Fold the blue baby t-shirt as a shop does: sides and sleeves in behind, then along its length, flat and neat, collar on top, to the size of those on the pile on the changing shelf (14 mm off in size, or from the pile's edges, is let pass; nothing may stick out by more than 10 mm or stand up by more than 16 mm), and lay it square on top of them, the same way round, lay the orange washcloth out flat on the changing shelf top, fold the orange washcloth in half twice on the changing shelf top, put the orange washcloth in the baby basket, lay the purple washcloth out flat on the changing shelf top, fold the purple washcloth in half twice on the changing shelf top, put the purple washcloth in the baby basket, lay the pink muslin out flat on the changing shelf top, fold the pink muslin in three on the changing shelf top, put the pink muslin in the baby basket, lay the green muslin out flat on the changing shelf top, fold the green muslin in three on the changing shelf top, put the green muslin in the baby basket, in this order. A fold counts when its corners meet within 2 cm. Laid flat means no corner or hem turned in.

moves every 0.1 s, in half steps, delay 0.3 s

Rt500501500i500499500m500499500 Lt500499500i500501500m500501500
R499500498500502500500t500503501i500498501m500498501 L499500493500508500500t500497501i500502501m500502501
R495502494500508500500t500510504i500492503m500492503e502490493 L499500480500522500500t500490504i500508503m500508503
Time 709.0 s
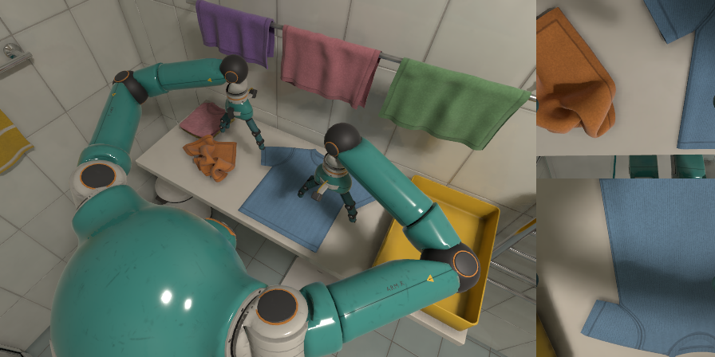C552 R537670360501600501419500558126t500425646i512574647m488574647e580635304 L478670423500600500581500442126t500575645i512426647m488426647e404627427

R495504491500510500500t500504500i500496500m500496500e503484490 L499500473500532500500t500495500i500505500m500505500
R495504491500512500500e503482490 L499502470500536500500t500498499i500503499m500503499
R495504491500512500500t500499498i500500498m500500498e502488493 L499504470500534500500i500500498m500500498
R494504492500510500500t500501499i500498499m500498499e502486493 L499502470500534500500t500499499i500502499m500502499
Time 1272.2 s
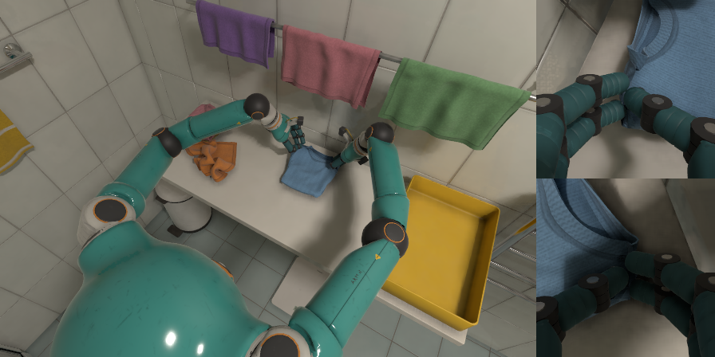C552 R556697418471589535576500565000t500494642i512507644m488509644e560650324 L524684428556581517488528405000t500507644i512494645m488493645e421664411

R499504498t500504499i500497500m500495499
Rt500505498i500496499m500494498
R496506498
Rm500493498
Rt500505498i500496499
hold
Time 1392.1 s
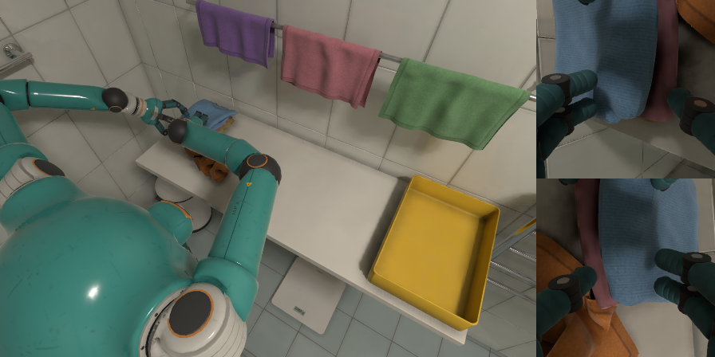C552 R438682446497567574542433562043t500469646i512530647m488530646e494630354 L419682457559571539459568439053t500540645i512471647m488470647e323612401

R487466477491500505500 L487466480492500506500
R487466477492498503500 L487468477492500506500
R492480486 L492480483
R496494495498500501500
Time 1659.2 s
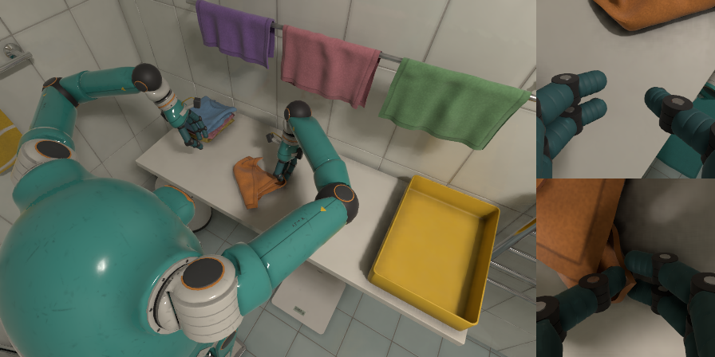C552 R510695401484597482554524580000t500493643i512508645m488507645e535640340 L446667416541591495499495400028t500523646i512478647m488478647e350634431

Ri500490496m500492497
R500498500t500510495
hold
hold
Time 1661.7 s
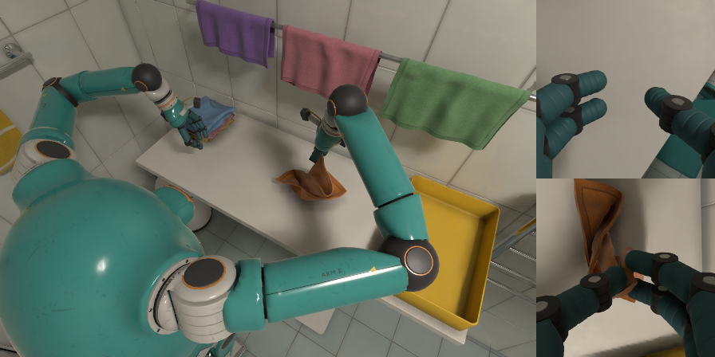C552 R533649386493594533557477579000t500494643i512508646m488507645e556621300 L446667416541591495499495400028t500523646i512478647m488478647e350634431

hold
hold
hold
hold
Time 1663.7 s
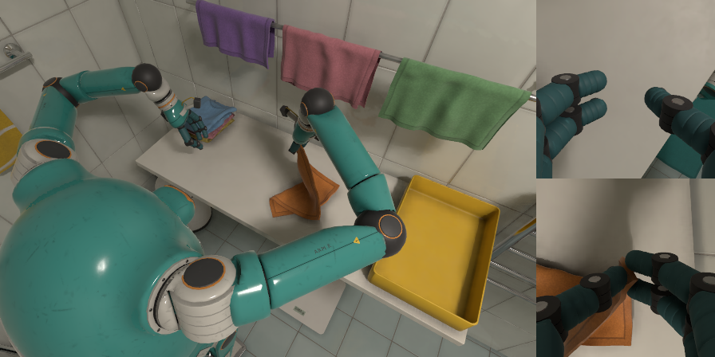C552 R520666409492592538557473578000t500494643i512508646m488507645e549632321 L446667416541591495499495400028t500523646i512478647m488478647e350634431

R466546540
R464542539503500500500
R462540536504498499500
R462538533
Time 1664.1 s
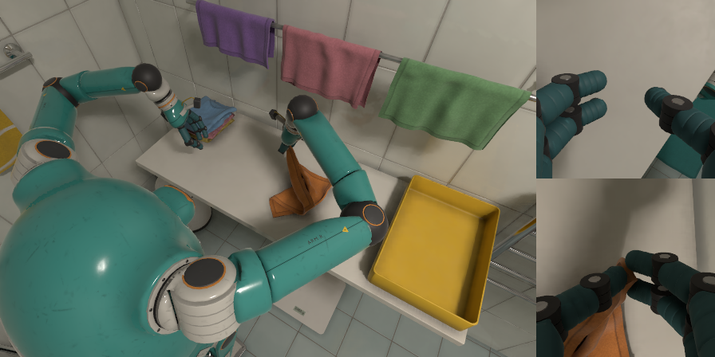C552 R513676419491591540556471578000t500494643i512508646m488507645e544637328 L446667416541591495499495400028t500523646i512478647m488478647e350634431

R462536533503496500500
R461534534
R461534531501498502500
R462530530503496500500
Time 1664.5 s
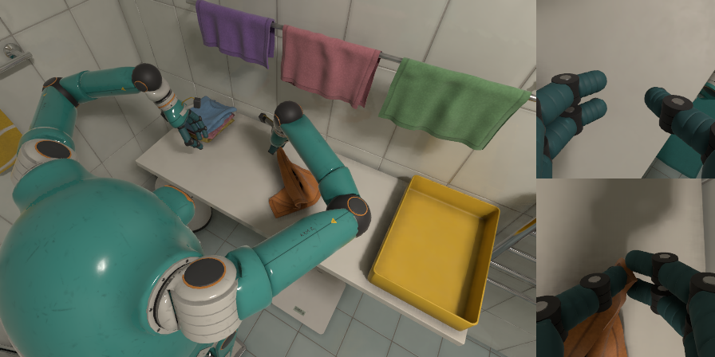C552 R506684426491590542555469578000t500494643i512508646m488507645e540641334 L446667416541591495499495400028t500523646i512478647m488478647e350634431

R467526526503496500500
R470520524
R471516521500498503500
R474512518
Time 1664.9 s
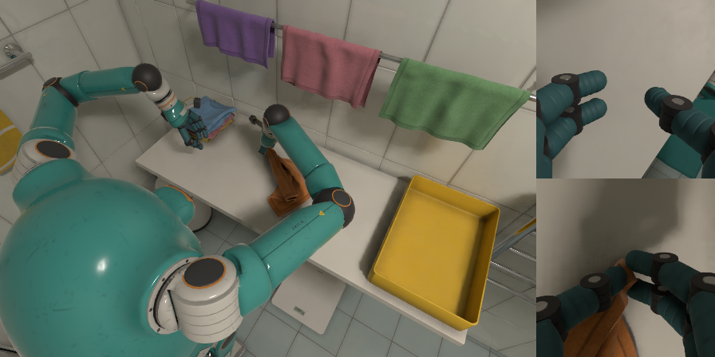C552 R498691433489590543553469579000t500494643i512508646m488507645e533644340 L445667416541591495499495400028t500523646i512478647m488478647e350634431

R480510516497498502500
R484508512
R490504510497498502500t500506498i500493497m500495498
R498502507497498502500t500498501i500500499m500502500
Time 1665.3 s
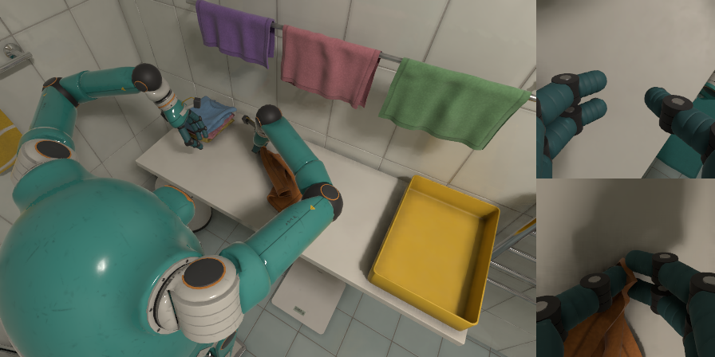C552 R491695438488590542552470580000t500494643i512508646m488507645e527646346 L446667416541591495499495400028t500523646i512478647m488478647e350634431

R502498506t500489502i500508500m500509501
R502496506498500501500t500491502i500506500m500506501
R502496506497500502500t500486501i500512500m500512501
R502494503t500495501i500505501m500505501
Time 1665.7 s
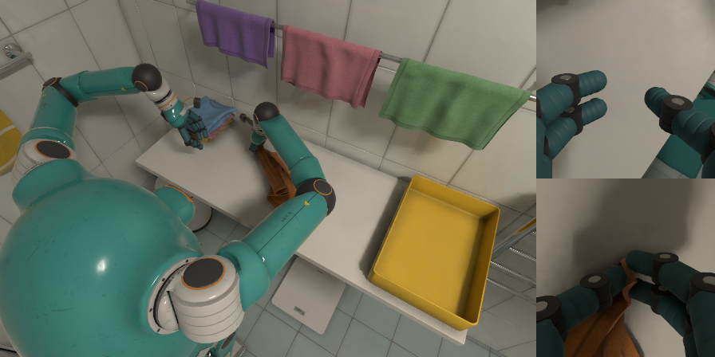C552 R489696440486591540552473581000t500492644i512509646m488509645e525646348 L446667416541591495499495400028t500523646i512478647m488478647e350634431

R504482499499500498500t500494500i500506500m500506500
R509470493500504497500m500503500
R514456486500506497500t500498500
R521448481499506498500t500499500m500502500
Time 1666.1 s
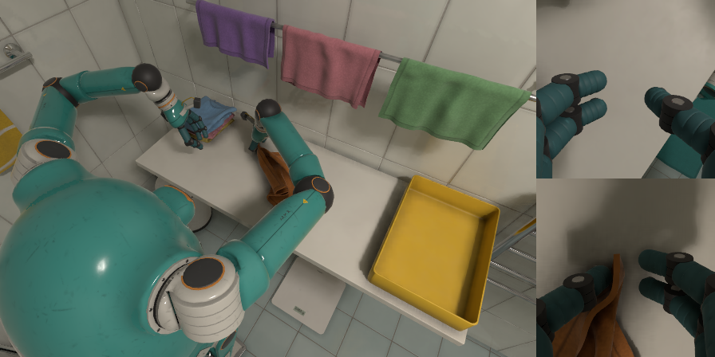C552 R490695441484591538552475582021t500480645i512518646m488518647e524645349 L445667416541591495499495400028t500523646i512478647m488478647e350634431

R525448480499504498500i500501500
R528458478500504497500
R528472478e522494480
R530482476499502498500
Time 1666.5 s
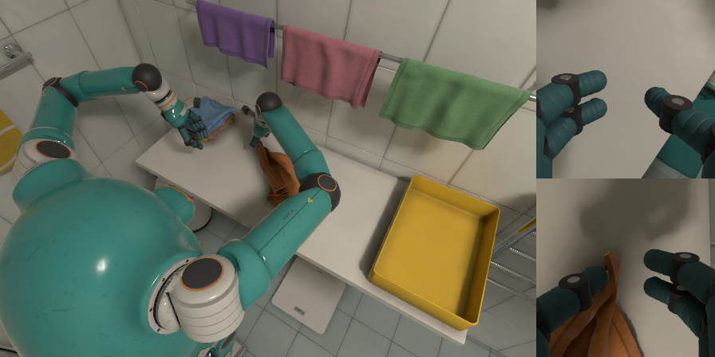C552 R494684438488591539554473580027t500477645i512521646m488522647e529639346 L446667416541591495499495400028t500523646i512478647m488478647e350634431

R533488474
R534488473497500500500
R538490470497500500500
R539490469497500500500
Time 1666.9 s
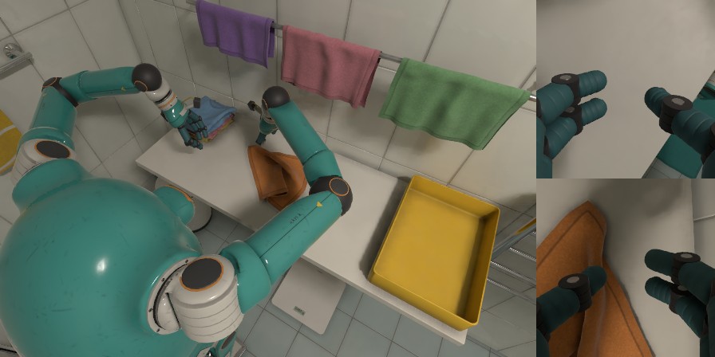C552 R500679433490592539556473578028t500477645i512522646m488522647e534637341 L445667416541591495499495400028t500523646i512478647m488478647e350634431

R542490466497500500500
R545490464
R548492461497502500500
R551494462
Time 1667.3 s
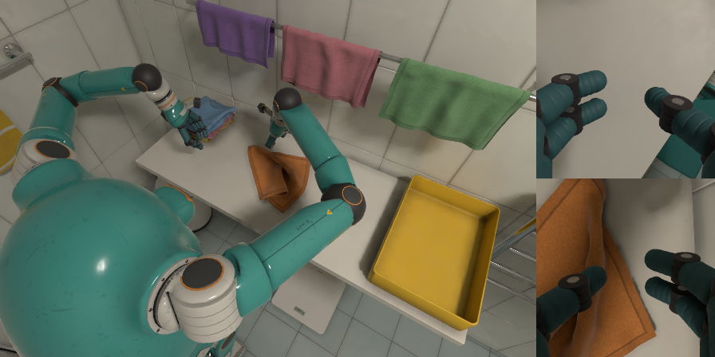C552 R507677427490592538556474579028t500477645i512522646m488522647e539636336 L446667416541591495499495400028t500523646i512478647m488478647e350634431

R553494460499500498500
R553494458499500498500
R556494455497500500500
R561494454497500500500t500501500
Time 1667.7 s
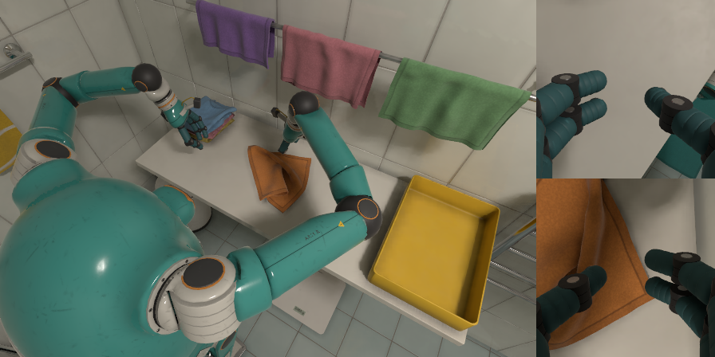C552 R517675419491593536556475579028t500477645i512522646m488522647e545635328 L446667416541591495499495400028t500523646i512478647m488478647e350634431

R564496452i500499500m500499500
R567496449499500498500
R567498446497502500500
R570498447497502500500
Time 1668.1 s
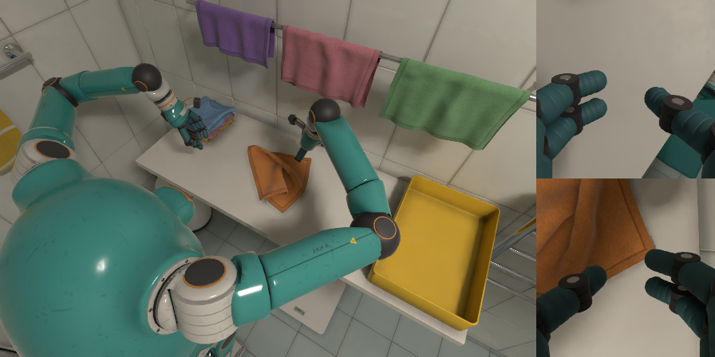C552 R531673408491593535556475579027t500478645i512522646m488522647e552633314 L446667416541591495499495400028t500523646i512478647m488478647e350634431

R573500444
R570500447499500498500
R544500465
R516500488
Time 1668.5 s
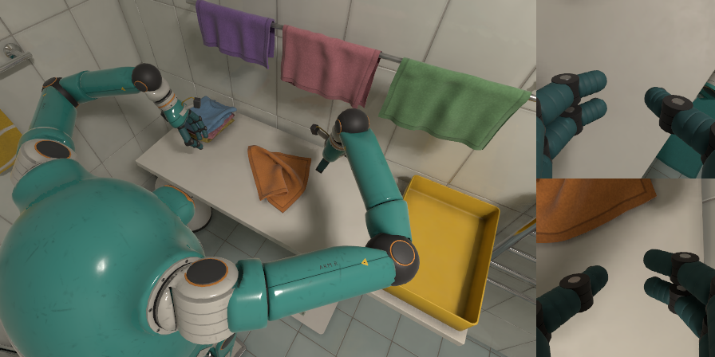C552 R543673397492594534557476579026t500478645i512521646m488521647e554632304 L446667416541591495499495400028t500523646i512478647m488478647e350634431

hold
hold
R482504525497498500500 L525506516500486503500
R465510549497496502500 L551512531498472507500
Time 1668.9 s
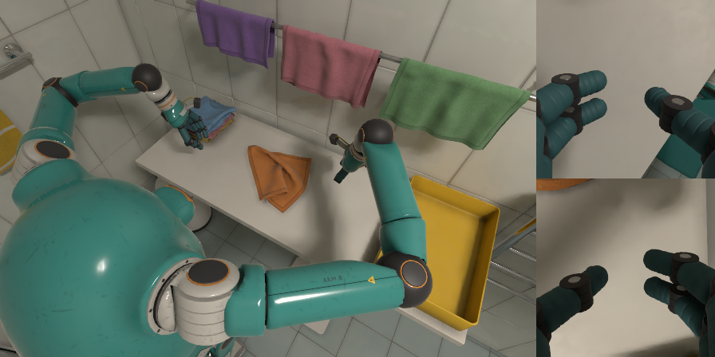C552 R553673389492594534557476579026t500478645i512521646m488521647e556631297 L446667416541591495499495400028t500523646i512478647m488478647e350634431

R458514559497494502500 L562518540499466508500
R460516555497494502500 L560522539499464508500
R463516550500494503500 L555522533501466507500
R463518547500494503500 L552524530501466507500
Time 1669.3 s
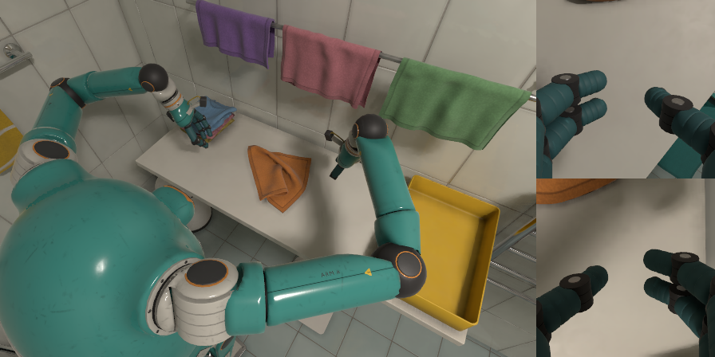C552 R548674396491594532555478581026t500478645i512521646m488521647e554632306 L452669421538593499512494401028t500523646i512478647m488478647e361636434

R465522546500494503500 L552526527501466507500
R468524543497494502500 L552528527501466507500
R470526542495494504500 L552532527502472509500
R470530542494492505500 L554536526503478510500
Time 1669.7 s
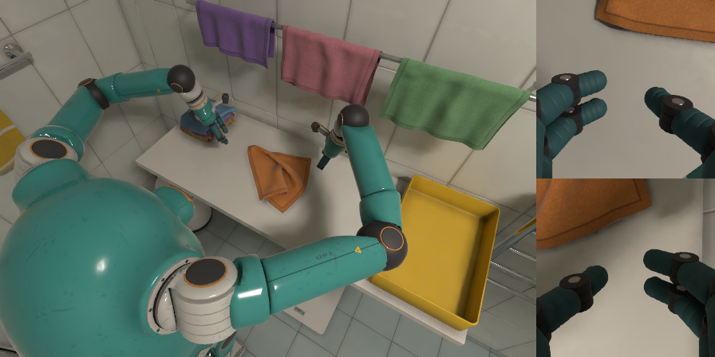C552 R540678407487595530552481583026t500478645i512521646m488521647e550635317 L464674428531595508537496407028t500523646i512478647m488478647e376639435

R470536542492492506500 L554542526506480511500
R472538538493492508500 L551544523506480511500
R478536530493492508500 L539542517506480511500
R486532521492492506500 L527536512506482508500
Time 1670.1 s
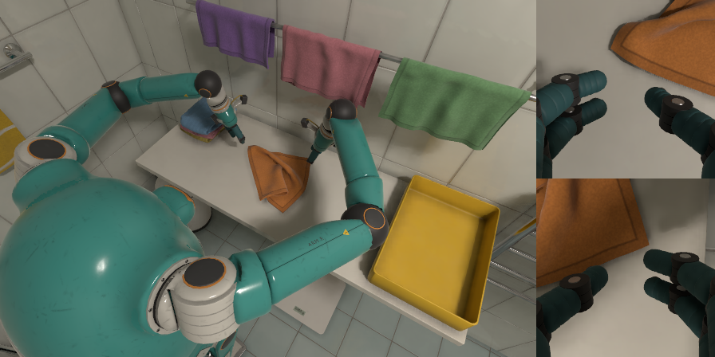C552 R534683415483595526548485586026t500478645i512521646m488521647e545637326 L474680433523596513553499415028t500523646i512478647m488478647e388640434

R494528512 L514532504504488505500
R498524504 L504530502
R501522502 L500526500
R501520502 L499526498
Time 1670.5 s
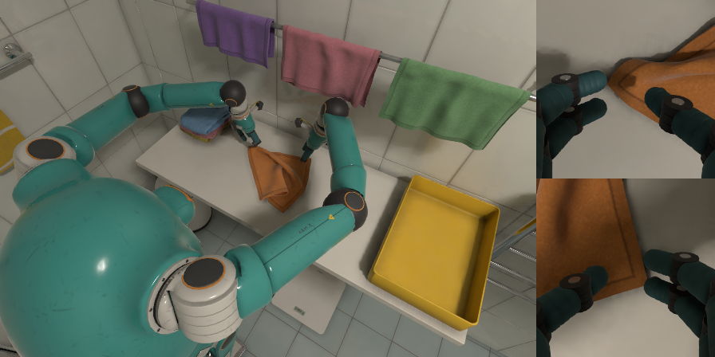C552 R530691422476595519544493590026t500478645i512521646m488521647e538639336 L483689437513597520565507424028t500523646i512478647m488478647e401642431

R501516502 L500522500
R500514500 L500518500
R500508500 L500510500
Rt500499500
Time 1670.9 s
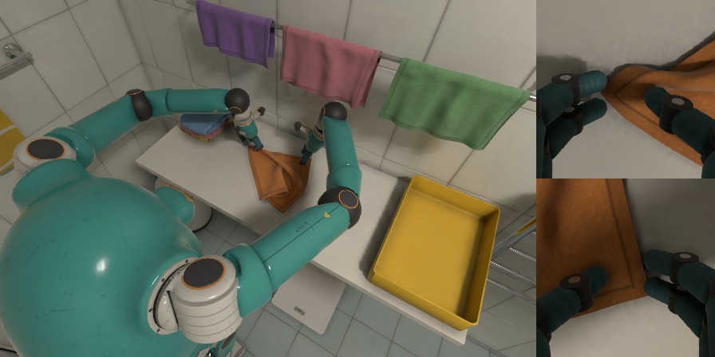C552 R530696422476595518543493590026t500478645i512521646m488521647e536641338 L483695437511597521566508426028t500523646i512478647m488478647e402645430

Lt500501500
L500504500
Lt500502501
Lt500502501
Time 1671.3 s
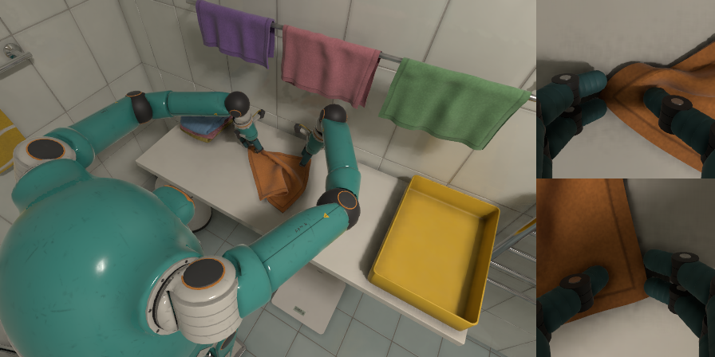C552 R530697422476595519543493590026t500478645i512521646m488521647e536642338 L483697437512597521566508426027t500522645i512478647m488478647e402646430

hold
Rt500500501m500499500 Lt500501500i500501499m500501499
Rt500506499i500495499m500495499 Lt500496499i500505499m500505499
Rt500512496i500491497m500491497 Lt500491498i500508498m500508498
Rt500513495i500490497m500489497 Lt500488496i500509497m500510497
Rt500510497i500492498m500491498 Lt500488496i500509497m500510497
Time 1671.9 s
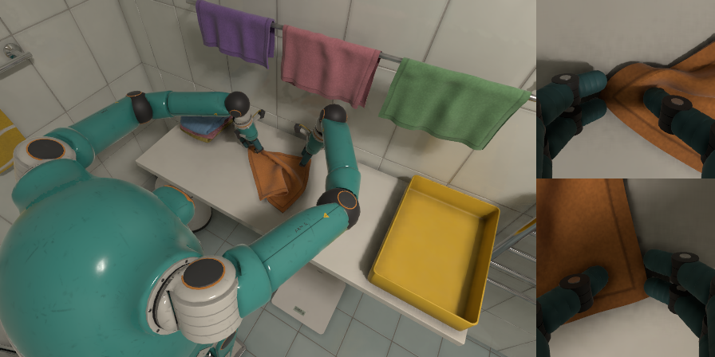C552 R530697422476595518543493590025t500479645i512521646m488521646e536642338 L484697437512597520566508426026t500522645i512479646m488479646e402646430

R500500500t500504499m500495499 Lt500493498
R500500497t500503500i500496500m500496500 Lt500495499i500505499m500505499
R500500497t500502500i500497500m500498500 Lm500503500
R499500498t500500501i500499501m500499501 L502500499t500500501i500501501m500501501
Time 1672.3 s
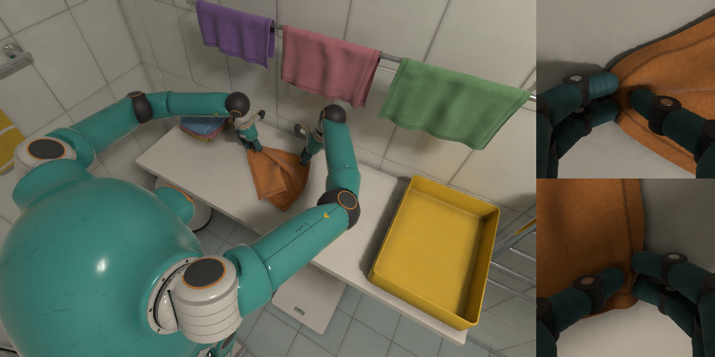C552 R530698423476595518543493590002t500492641i512511644m488510644e536642338 L483698437512597520566508426003t500509641i512489643m488489644e402646430

Rt500499501 Lt500501502i500499502m500500501
Rt500499501 Li500500501m500501500
hold
Rt500504499i500496499m500496499 Lt500496498i500504499m500505499
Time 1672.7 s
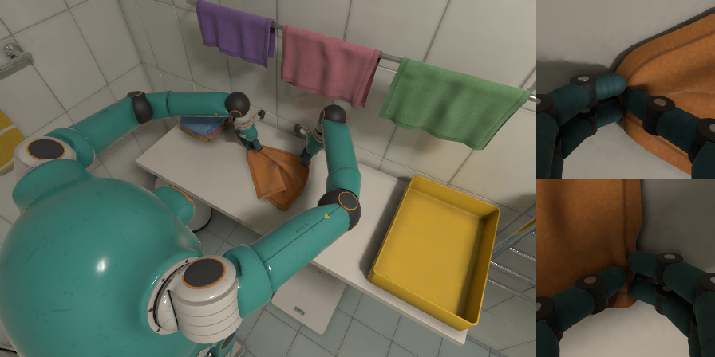C552 R530697422476595519543493590002t500491642i512510645m488510645e537642337 L484697437512597521566508426000t500508642i512492644m488491644e402646430

R499502498t500508497i500494498m500494498 Lt500495498i500504499
Rt500509496i500493497m500492497 Lt500492497i500506498m500507498
R500500497t500509496i500493497 Lt500493497i500506498
Rt500509496m500491497 Lt500494498m500507498
L502500499t500495498i500505499
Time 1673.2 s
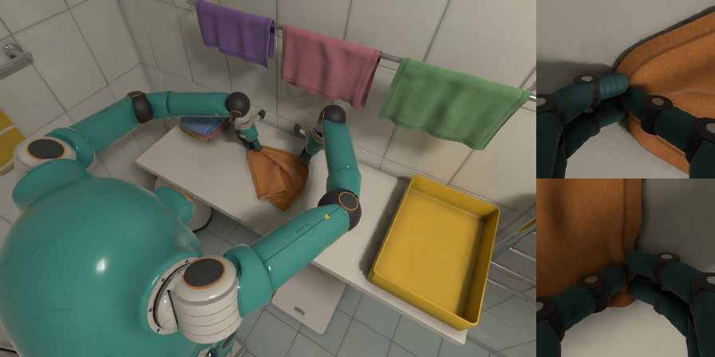C552 R529697422476595519543493590000t500492643i512508645m488509645e537642337 L484697437512597521566508426000t500505642i512495644m488493644e402646430

Rt500509496 Lt500495498m500505498
R499502498 Li500506498m500505498
Lt500494498
Rt500509496i500496499 Li500506498
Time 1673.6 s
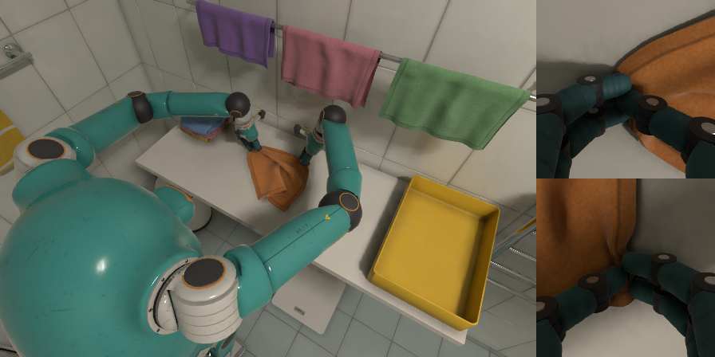C552 R529697422476595519543493590000t500493643i512505643m488509645e537642337 L484697437512597521566508426000t500502641i512496644m488497644e402646430

hold
Lt500494497i500507497m500505498
Ri500496499 Lt500493497
Rm500490497
Rm500490496 Lm500506498
Rt500510495 Li500508497
R498500501i500496498m500490496 L500500500
R498490497 L498490497t500493496
R495480494 L496478495m500506497
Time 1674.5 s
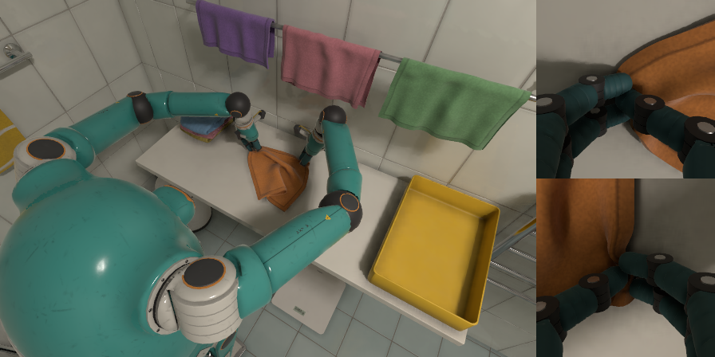C552 R529697421476595519543493590000t500493643i512504644m488509646e537642336 L484697437512597521566508426000t500502642i512496644m488498644e402646430

R497472492t500510496i500497499 L496472495t500492496
R497470492 L498472494
R497472492m500489496 L498474494
R495474494t500510495i500498499 L498476494
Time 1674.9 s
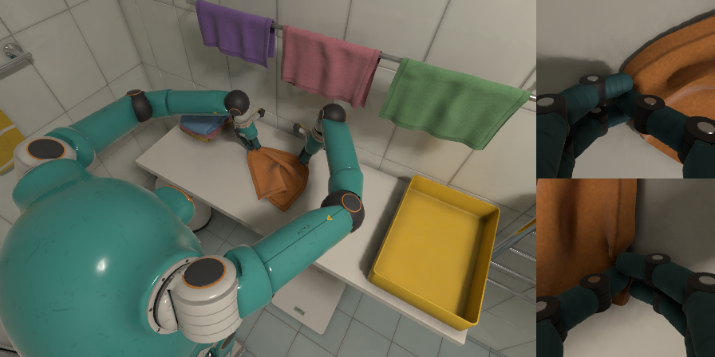C552 R529694420476595519543493590000t500494643i512501643m488509646e539641335 L483693436512597521566508426000t500502642i512497645m488499644e402644431

R496484495i500497499 L498486497
Rm500488495
L500500500
hold
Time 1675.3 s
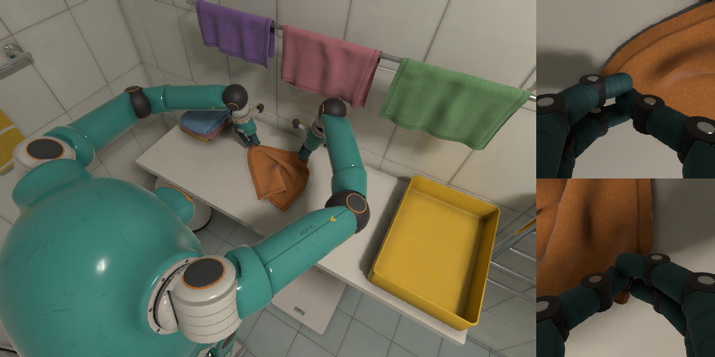C552 R528689419476595519543493590000t500494643i512501643m488510646e540639334 L483689435512597521566508426000t500501642i512497645m488499644e402642431

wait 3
L498500501496488495500t500494497i500507497m500505498
L497500500491474492500t500500499i500502499m500500499
L496500498490470490500t500511503i500492501m500490502
L496502498490470490500t500510503m500491502
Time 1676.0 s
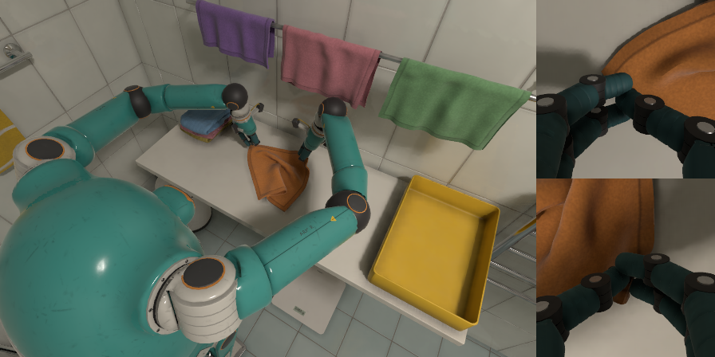C552 R528689419476595519543493590000t500494643i512501643m488510646e540639334 L483689435512597520567508426000t500501642i512497645m488498644e401642431

L497502500488470489500t500517503i500486501m500484502
L497500500490470487500t500506501i500494501m500494501
L494500499490470487500t500511501i500489501m500489501
L494500499490472490500t500508500m500492500
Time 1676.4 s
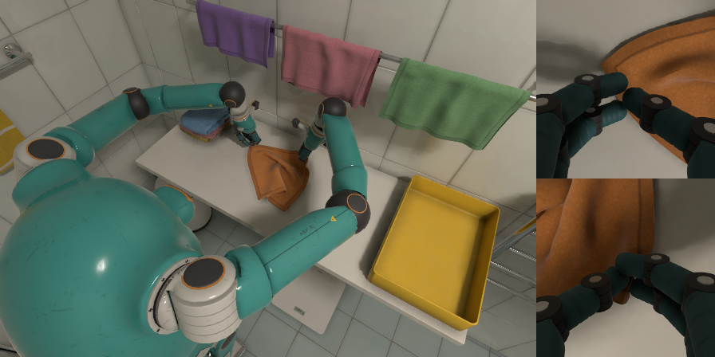C552 R528689419476595519543493590000t500494643i512501643m488510646e540639334 L482689435515598516582497443003t500511645i512490646m488491646e399645431

L497500500493482495500
hold
hold
hold
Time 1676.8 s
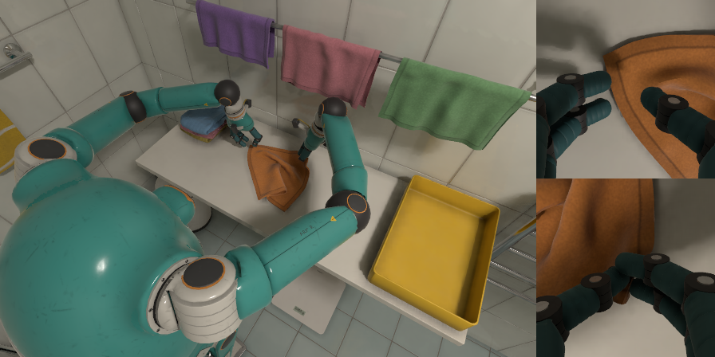C552 R528689419476595519543493590000t500494643i512501643m488510646e540639334 L481689434519597512591487460025t500522646i512480647m488480647e396647431

L504500505503516500500
L507500509505530503500t500499500e506498501
L509502511507536505500
L507502509507538505500
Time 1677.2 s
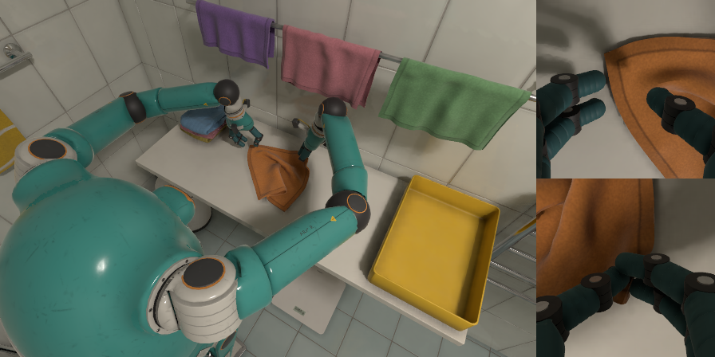C552 R528689419476595519543493590000t500494643i512501643m488510646e540639334 L481689434520597512591486462030t500524645i512477647m488477646e396647431

L506500508507538505500
L505502509507536505500
L505504509505536503500
L506504508505536503500
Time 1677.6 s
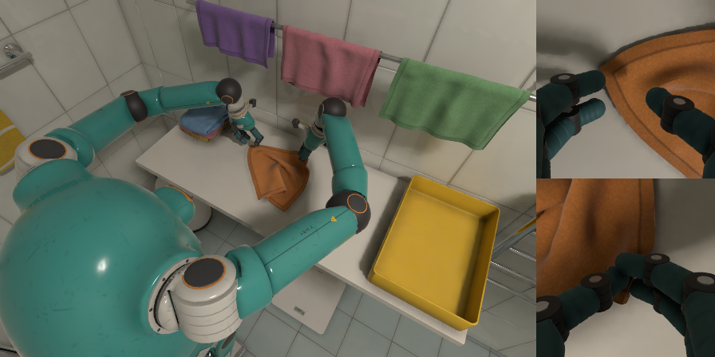C552 R528689419476595519543493590000t500494643i512501643m488510646e540639334 L483689436520597511580491441029t500524645i512477647m488477646e397646432

L505504506507536505500
L505504506507536505500i500501500
L504504505505536503500m500501500
L504506505505536503500
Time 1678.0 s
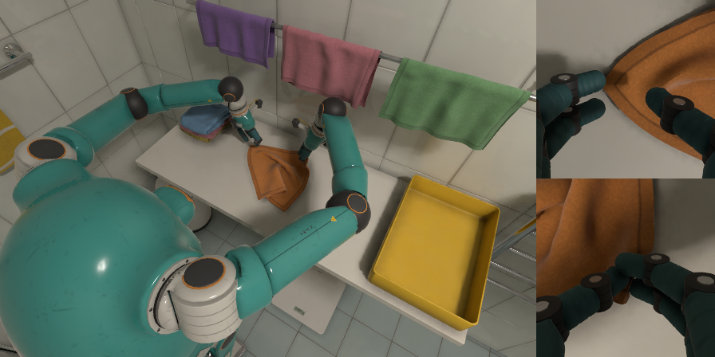C552 R528689419476595519543493590000t500494643i512501643m488510646e540639334 L484690438520598510558497419029t500524645i512477647m488477646e398643432

L501506504507536505500
L502506503507538505500i500501500
L501506502507538505500t500499500
L501506502505534503500
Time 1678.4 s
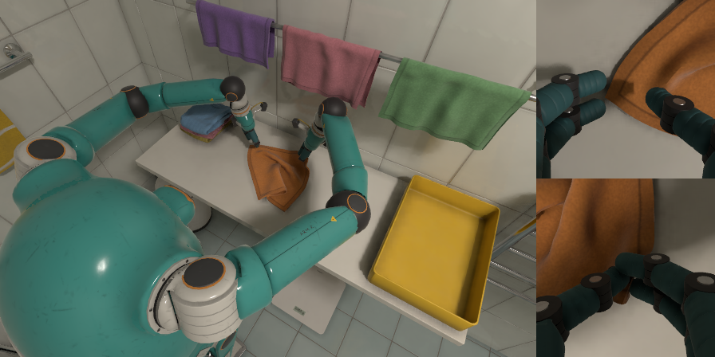C552 R528689419476595519543493590000t500494643i512501643m488510646e540639334 L485691439519598509535502406029t500524645i512478647m488478646e399642432

L500508500504520502500
L500510500
L500514500i500499500
L500518500
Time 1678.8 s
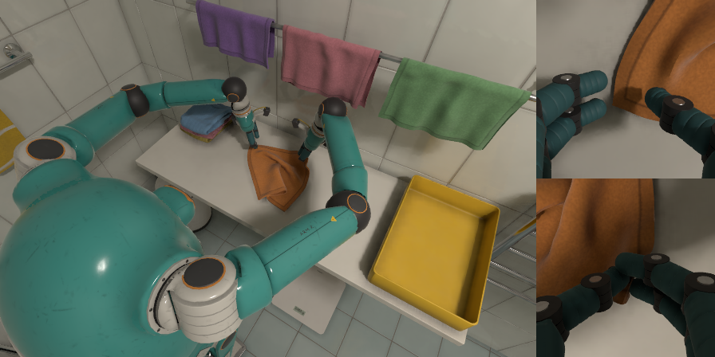C552 R528689419476595519543493590000t500494643i512501643m488510646e540639334 L485692440519598509509507401027t500523645i512479647m488478646e399641432

L500520500
L500520500
hold
hold
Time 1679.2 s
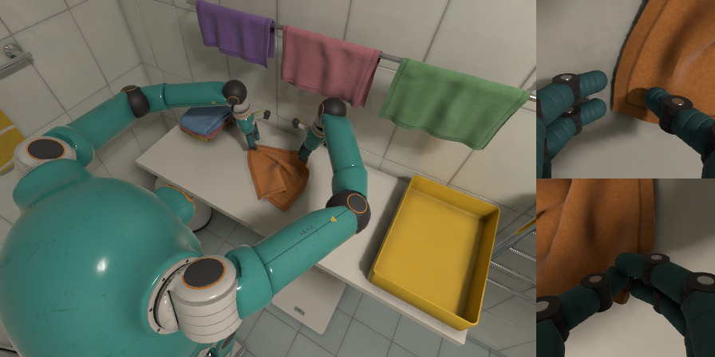C552 R528689419476595519543493590000t500494643i512501643m488510646e540639334 L485695440519598509508508401027t500523645i512478647m488478646e399643432

L498504501
hold
Lt500499501i500502500m500502501
Lt500497499i500504499m500503499
L499504498t500499500i500502500m500502500
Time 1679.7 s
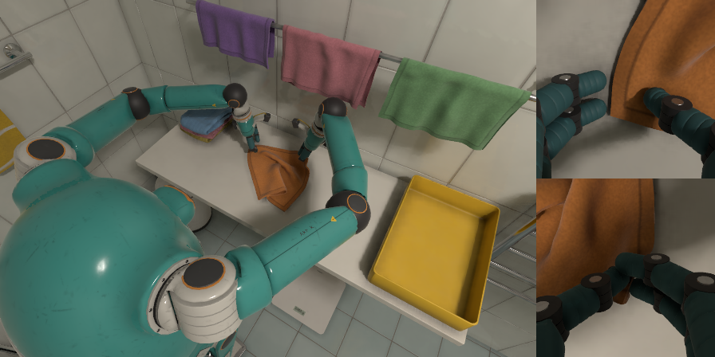C552 R528689419476595519543493590000t500494643i512501643m488510646e540639334 L485697440519598509508507401027t500522645i512478647m488478646e399644432

Lt500495499i500504499m500504499
Lt500501501i500499500m500499500
Lt500497499i500504499m500503499
Lt500492497i500508498m500507498
Lt500487495i500511496m500511496
